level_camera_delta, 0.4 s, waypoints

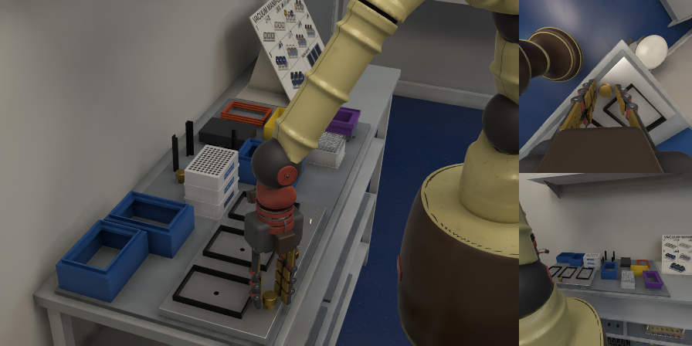R 44 825 896, 0 100 0, -89 0 -46, 39. Base. Camera 1752, 2 53 85, 100 -3 0

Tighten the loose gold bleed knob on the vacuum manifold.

R500500500501484500482 B499500500
